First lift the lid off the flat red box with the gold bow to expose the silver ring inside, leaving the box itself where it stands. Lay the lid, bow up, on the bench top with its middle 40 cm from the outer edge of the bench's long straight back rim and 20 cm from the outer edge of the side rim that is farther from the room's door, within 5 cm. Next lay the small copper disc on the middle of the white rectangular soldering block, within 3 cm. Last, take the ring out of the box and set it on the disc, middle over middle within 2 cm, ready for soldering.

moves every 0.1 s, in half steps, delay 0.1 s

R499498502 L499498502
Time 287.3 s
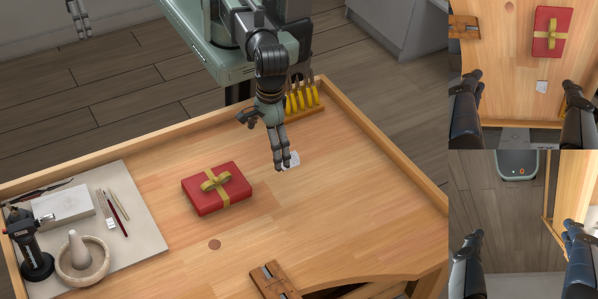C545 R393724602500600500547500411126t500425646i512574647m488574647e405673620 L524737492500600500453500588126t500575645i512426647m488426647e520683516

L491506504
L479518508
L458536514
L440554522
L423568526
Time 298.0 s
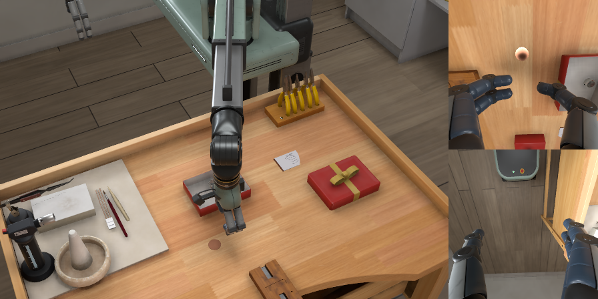C545 R393724602500600500547500411126t500425646i512574647m488574647e405673620 L497776462500600501462499592036t500529630i512476630m488476630e498715486

L466548484
L483538494
L494522499
L497510501500500500500
hold
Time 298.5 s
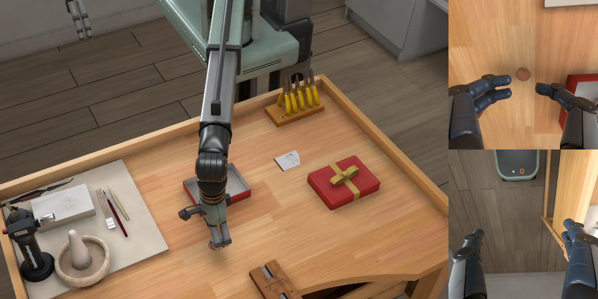C545 R393724602500600500547500411126t500425646i512574647m488574647e405673620 L493784459500600500463500593035t500527630i512475630m488475630e494722485

hold
hold
L501510503
L501522503
L501534503
L499540502
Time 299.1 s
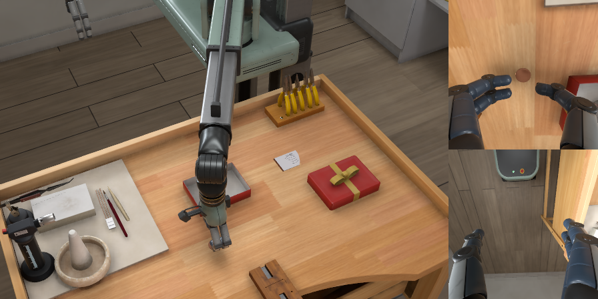C545 R393724602500600500547500411126t500425646i512574647m488574647e405673620 L493786459500600500463500593035t500527630i512475630m488475630e494724485

L499540502
L499536502
L499528502
L499520502
hold
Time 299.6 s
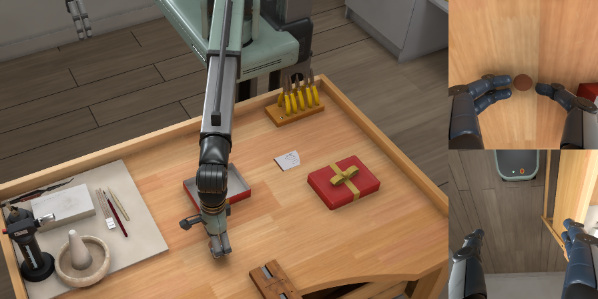C545 R393724602500600500547500411126t500425646i512574647m488574647e405673620 L493794460500600500463500593035t500527630i512475630m488475630e494731485

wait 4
L500500500
hold
hold
hold
Lt500496500i500504500m500504500
hold
Lt500496500i500505500m500505500
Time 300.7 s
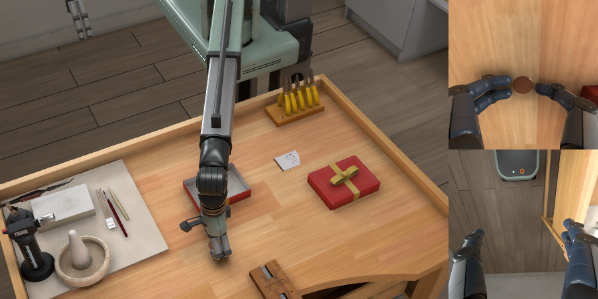C545 R393724602500600500547500411126t500425646i512574647m488574647e405673620 L493795459500600500463500593031t500525629i512477630m488477630e494731485

L499500502t500497500i500504500m500504500
Li500504500m500504500
Lt500497500i500504500m500504500
Lt500501500i500500501m500500501
Lt500499499i500501499m500501499
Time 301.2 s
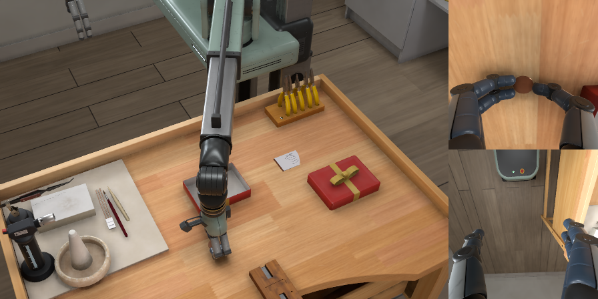C545 R393724602500600500547500411126t500425646i512574647m488574647e405673620 L493795459500600500463500593024t500522629i512481630m488481630e494731485

Lt500498499i500502499m500502499
Lt500497499i500503499m500503499
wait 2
L499492502
L499482502
L499470502
L499458502
L493444503
L483434508
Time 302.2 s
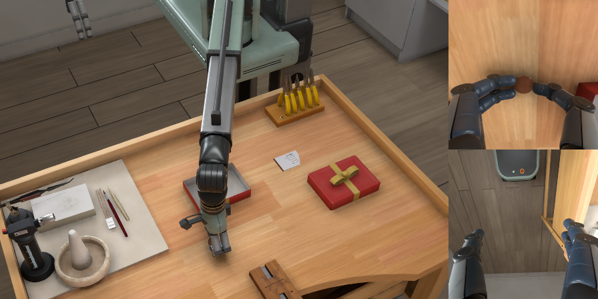C545 R393724602500600500547500411126t500425646i512574647m488574647e405673620 L493790460500600500463500593024t500522629i512482630m488481630e494726485

L453440523
L422454539499500502500
L395474553
L379486559498500503500
L372494563
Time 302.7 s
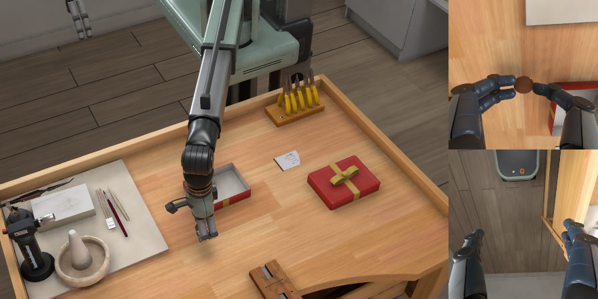C545 R393724602500600500547500411126t500425646i512574647m488574647e405673620 L478781466499600499463501593024t500522629i512482630m488481630e482720492

L370498563496500502500
L370498563
L370500563496500502500
L370498563
L371498564498500503500
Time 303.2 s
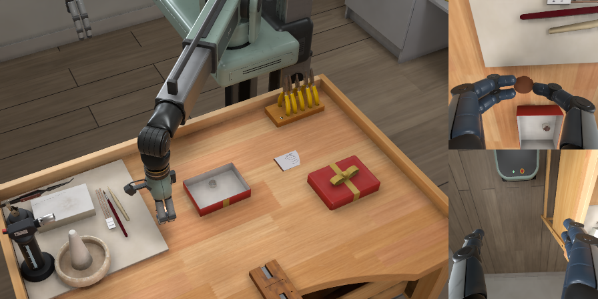C545 R393724602500600500547500411126t500425646i512574647m488574647e405673620 L455781477498600497463502593024t500522629i512482630m488481630e461720504

L371498564498500503500
L371498564
L371500564498500503500
L372500560
L377500547498500503500
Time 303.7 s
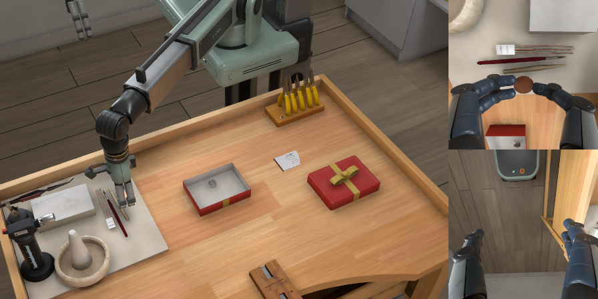C545 R392724602500600500547500411126t500425646i512574647m488574647e405673620 L426781490497600495462503593024t500522629i512482630m488481630e440720515

L383500529
L392502504
L397502481
L403504466
L411504462
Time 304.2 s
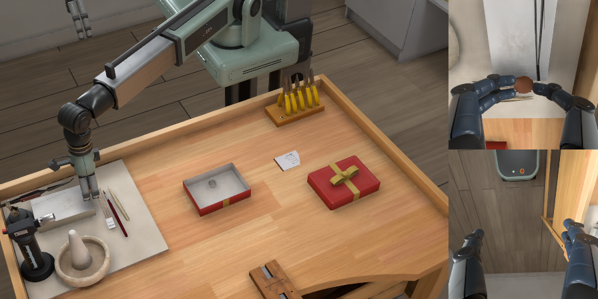C545 R392724602500600500547500411126t500425646i512574647m488574647e405673620 L406782491496600495462503593024t500522629i512482630m488481630e421721514

L427506467
L441508473
L464512482
L480516490
hold
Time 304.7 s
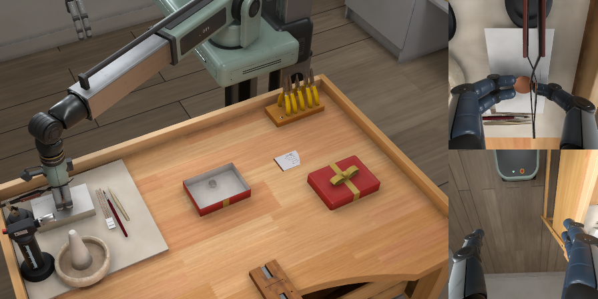C545 R392724602500600500547500411126t500425646i512574647m488574647e405673620 L393784485496600495462503593024t500522629i512482630m488481630e411723508

hold
hold
L500500500
hold
hold
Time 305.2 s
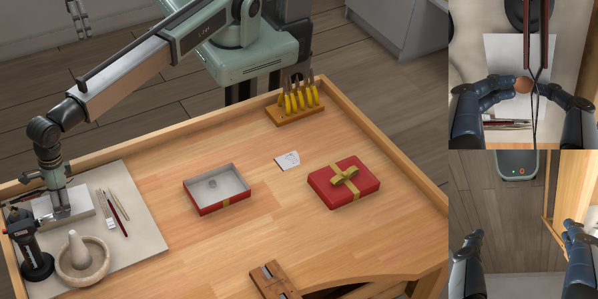C545 R392724602500600500547500411126t500425646i512574647m488574647e405673620 L393785485496600495462503593024t500522629i512482630m488481630e411723508

hold
hold
L500500500
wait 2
Lt500498499i500501499m500501499
L500498500t500500501i500501500m500501500
Lt500502500i500498500m500498500
Lt500505500i500496500m500496500
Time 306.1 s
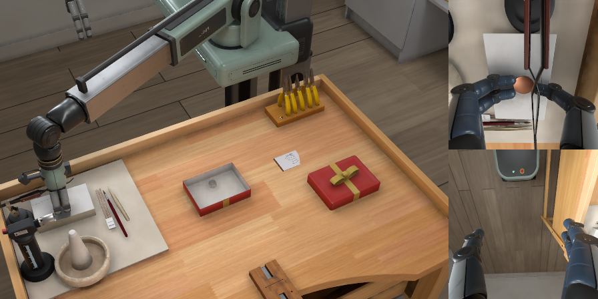C545 R392724602500600500547500411126t500425646i512574647m488574647e405673620 L393785485496600495462503593024t500523630i512482631m488481630e411723508

Lt500504500
Li500497500m500497500
Lt500502500
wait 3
L499496502
hold
Lt500499500i500499500m500499500
Lt500498500
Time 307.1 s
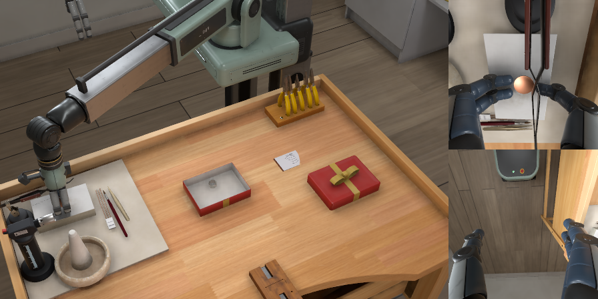C545 R392724602500600500547500411126t500425646i512574647m488574647e405673620 L393785485496600495462503593033t500526629i512477631m488476630e411723508

Li500499500
hold
L501498503
L502492504
L506482506
L519476512
L539478521
L563484532
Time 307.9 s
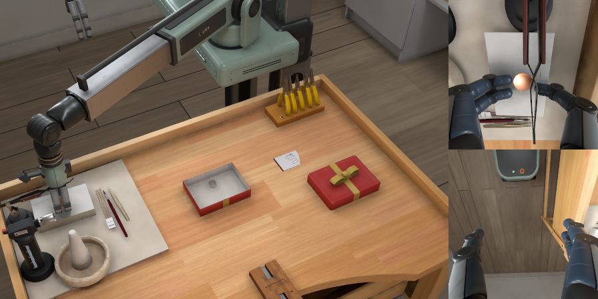C545 R392724602500600500547500411126t500425646i512574647m488574647e405673620 L394783486496600495462503593032t500525629i512476631m488476630e413721510

L584490542
L600492547500504500500
L607492547498510499500
L613492541499520497500
L619494531500532496500
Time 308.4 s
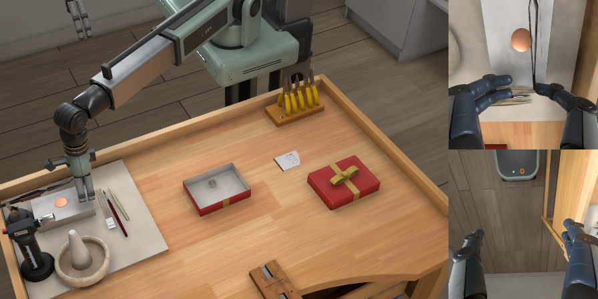C545 R392724602500600500547500411126t500425646i512574647m488574647e405673620 L412781494495600494465504594032t500525629i512476631m488476630e431720520

L624494524500540496500
L625494518501546494500
L623492517501548494500
L624492515501550494500
L624494515502550497500
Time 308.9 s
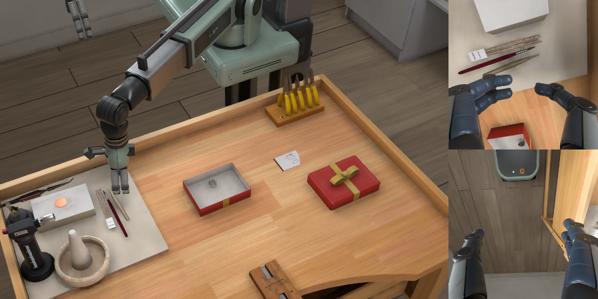C545 R392724602500600500547500411126t500425646i512574647m488574647e405673620 L436780499497600496493504600032t500525629i512476631m488476630e452719524

L624494515502550497500
L624494515502550497500
L624494515501550494500
L624492515501550494500
L624492515501550494500
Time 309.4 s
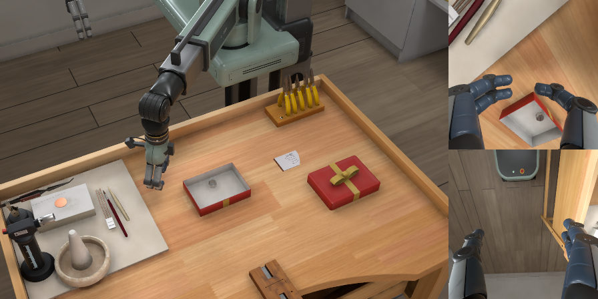C545 R392724602500600500547500411126t500425646i512574647m488574647e405673620 L461779502498600498528503596032t500525629i512476631m488476630e472718528

L620494515502550497500
L614496514502548497500
L600502512502542497500
L585510510502536497500
L563518508501526498500
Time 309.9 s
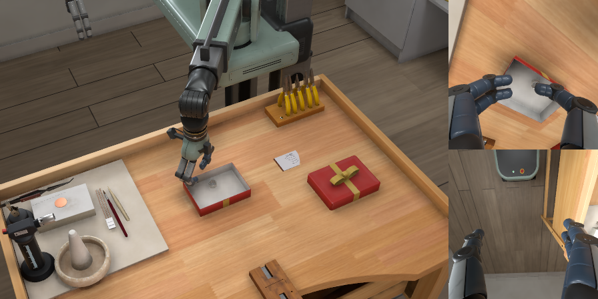C545 R393724602500600500547500411126t500425646i512574647m488574647e405673620 L484779505499600499557501582032t500525629i512476631m488476630e490718531

L536524506
L517520503
L505512503501502498500
L502504501
hold
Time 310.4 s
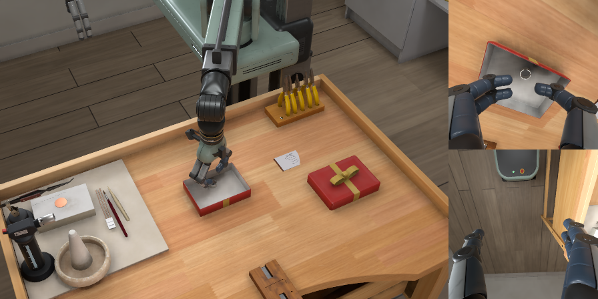C545 R393724602500600500547500411126t500425646i512574647m488574647e405673620 L491783506500600500565500576032t500525629i512476631m488476630e493721531

hold
hold
L498498503500504500500
L497498505500510500500
L498500508500518500500
L498504508500520500500
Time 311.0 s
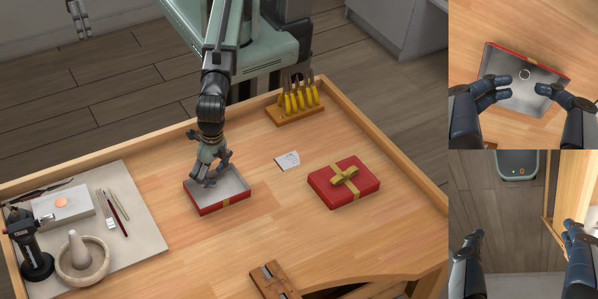C545 R393724602500600500547500411126t500425646i512574647m488574647e405673620 L491783507500600500569500572032t500525629i512476631m488476630e493721531

L498520508500518500500
L498536508500514500500
L499546506
L498546503
L499538502
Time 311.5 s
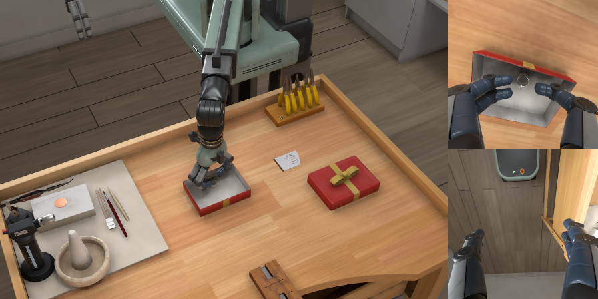C545 R393724602500600500547500411126t500425646i512574647m488574647e405673620 L491790508500600500574500567032t500525629i512476631m488476630e493727532

L500528500
hold
hold
L499500502
Lt500495500i500505500m500505500
hold
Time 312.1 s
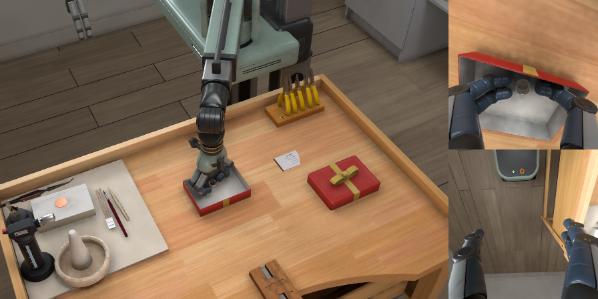C545 R393724602500600500547500411126t500425646i512574647m488574647e405673620 L491794508500600500574500567032t500525629i512476630m488476630e493729532

Li500505500
Lt500497500i500505500m500505500
Li500505500
Lt500497500i500505500m500504500
Lt500497500i500505500m500504500
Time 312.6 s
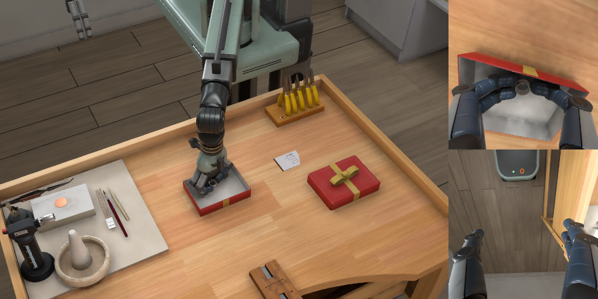C545 R393724602500600500547500411126t500425646i512574647m488574647e405673620 L491794508500600500574500567018t500519629i512484630m488484630e493730532

Lt500496500i500505500m500504500
Lt500501500i500499500m500504500
Lt500500499i500501500m500500499
Lt500497499i500502499m500501499
Lt500497499i500502499m500500499
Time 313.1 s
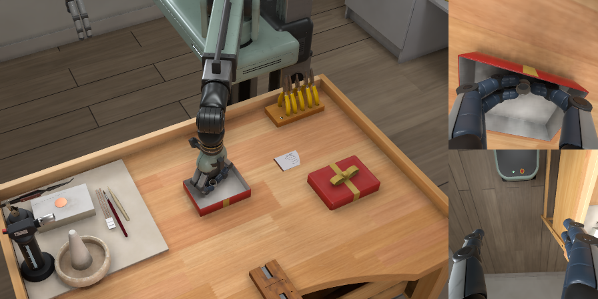C545 R393724602500600500547500411126t500425646i512574647m488574647e405673620 L491794508500600500574500567016t500519629i512486631m488486630e493730532

Lm500502500
Li500503499
hold
Lm500502499
Lt500497499
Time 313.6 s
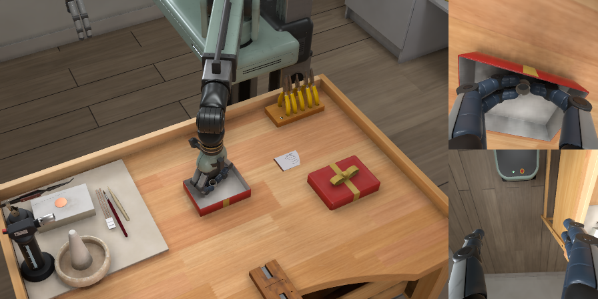C545 R393724602500600500547500411126t500425646i512574647m488574647e405673620 L491794508500600500574500567014t500518629i512487630m488486630e493729532

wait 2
L500490500m500503499
L500482500
L500470500
L499460502
L497444501
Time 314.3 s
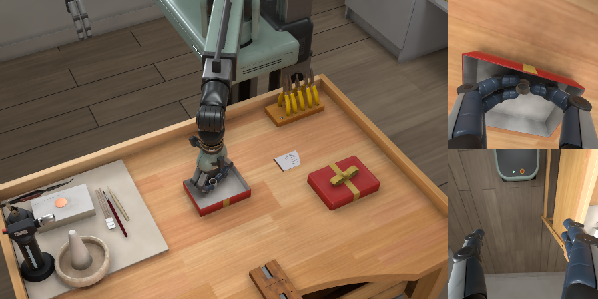C545 R393724602500600500547500411126t500425646i512574647m488574647e405673620 L491791508500600500574500567014t500518629i512487631m488486631e493727532

L490430501500498500500
L463434496497488501500
L428450491497476501500
L397472488499464502500
L380488485499456502500
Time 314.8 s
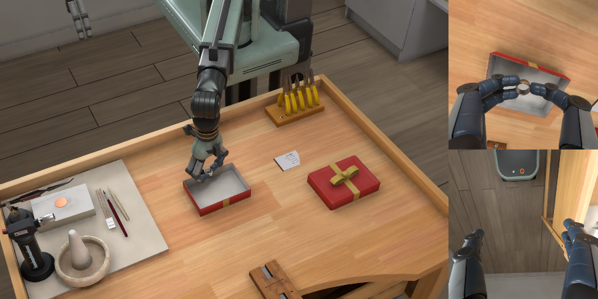C545 R393724602500600500547500411126t500425646i512574647m488574647e405673620 L484780507500600499569501572014t500518629i512487631m488486631e486718532

L373498485498454503500
L369500483498452503500
L368502485497452505500
L368502485497452505500
L368502485497452505500
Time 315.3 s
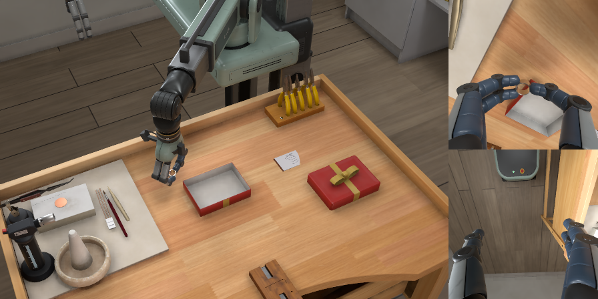C545 R393724602500600500547500411126t500425646i512574647m488574647e406673620 L459779503499600498542503591014t500518629i512487631m488486631e466718528

L369502483497454505500
L369502483499454506500
L368502485499454506500
L370502486499452506500
L371502484500454504500
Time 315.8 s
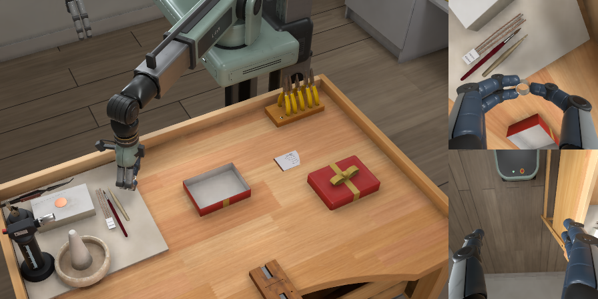C545 R392724602500600500547500411126t500425646i512574647m488574647e405673620 L433780499497600496511505599014t500518629i512487631m488486631e445719523

L379502480500460504500
L386504475500470504500
L393504467498480503500
L399504462
L406504459
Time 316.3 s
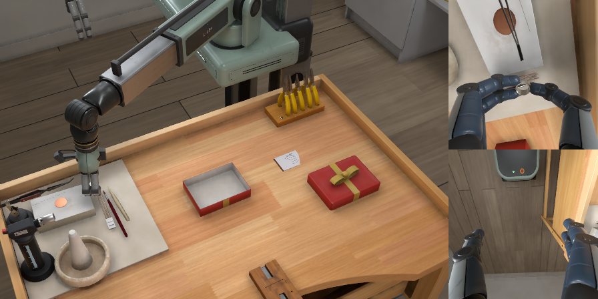C545 R392724602500600500547500411126t500425646i512574647m488574647e405673620 L409781493496600494487505599014t500518629i512487631m488486631e425720517

L413504458
L428506465
L441508473
L464512482
L480516490
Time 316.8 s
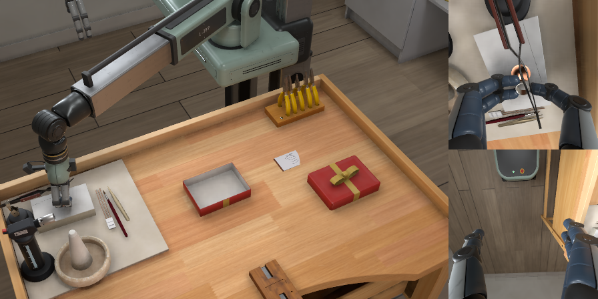C545 R392724602500600500547500411126t500425646i512574647m488574647e405673620 L394783486496600494487505599014t500518629i512487631m488486631e411722509

L490512496
hold
hold
hold
Lt500498500m500502499
L502496501t500499500i500501500m500501500
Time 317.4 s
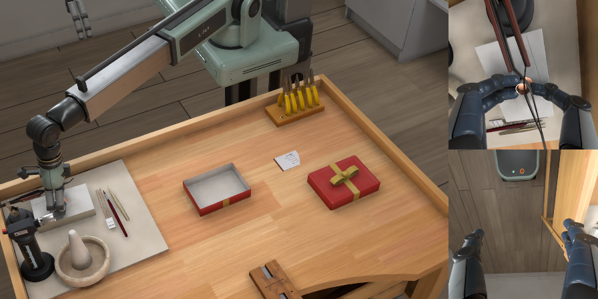C545 R392724602500600500547500411126t500425646i512574647m488574647e405673620 L392785485495600494487506599014t500518629i512487631m488486631e411723508

L500494500t500501500i500499500m500499500
L500494500t500503500i500497500m500497500
L499492502t500505500i500494500m500495500
L501492503t500511500i500487500m500488500
L504484505t500507500i500490500m500490500
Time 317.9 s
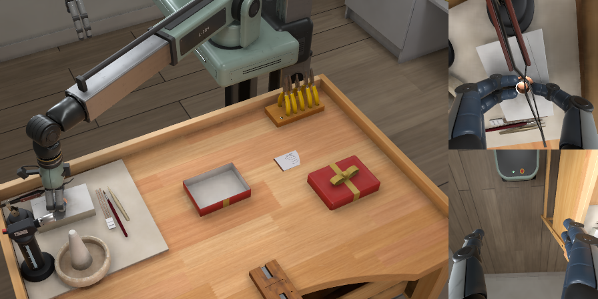C545 R392724602500600500547500411126t500425646i512574647m488574647e405673620 L392784485495600494487505599022t500522630i512483631m488482631e411722508

L510478506
L527478514m500498500
L545484523
L567490536
L585492545t500504500i500495500m500495500
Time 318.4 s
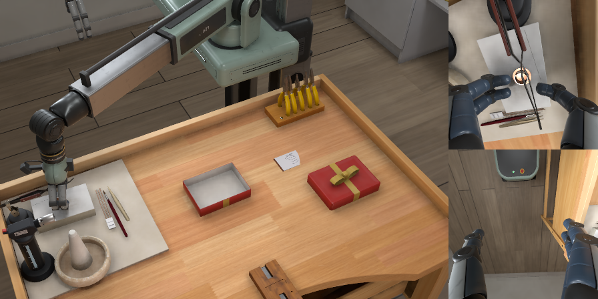C545 R392724602500600500547500411126t500425646i512574647m488574647e405673620 L397781487495600494487506599037t500528629i512474631m488474631e416720512

L596488550t500508506i500483514m500483514
L598478551t500522515i500472516m500472516
L595456549t500529515i500470512m500470512
L587434546t500535509i500470504m500470504
L574424541t500522503
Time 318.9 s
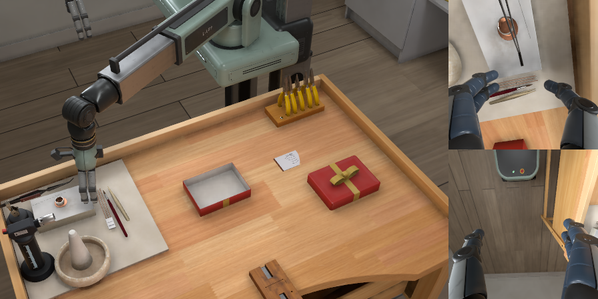C545 R392724602500600500547500411126t500425646i512574647m488574647e405673620 L415777497495600494487506599094t500554645i512443647m488443647e434715523

L562426533t500515499i500488499m500488499
L546440524t500507499
L533454518
L521470511
hold
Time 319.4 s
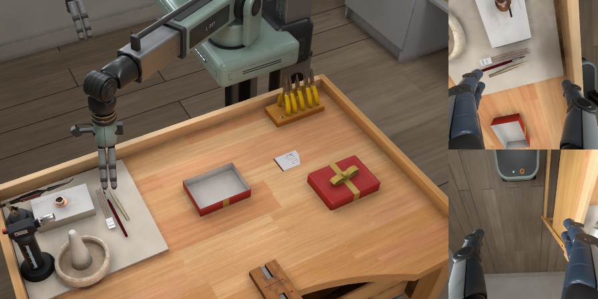C545 R392724602500600500547500411126t500425646i512574647m488574647e405673620 L426765503495600494487506599126t500575645i512426647m488426647e442706528

hold
hold
hold
hold
hold
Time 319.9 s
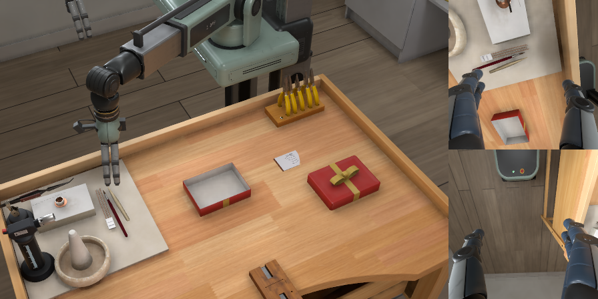C545 R392724602500600500547500411126t500425646i512574647m488574647e405673620 L427763503495600494487506599126t500575645i512426647m488426647e443705528

hold
hold
hold
hold
hold
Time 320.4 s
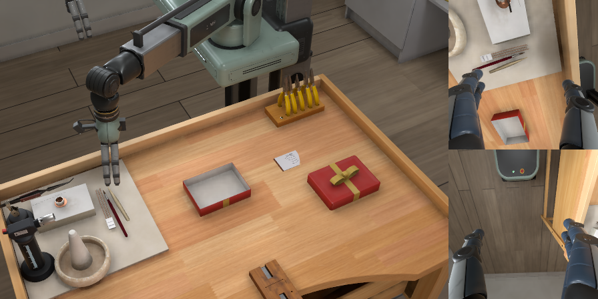C545 R392724602500600500547500411126t500425646i512574647m488574647e405673620 L427763503495600494487506599126t500575645i512426647m488426647e443705528

done
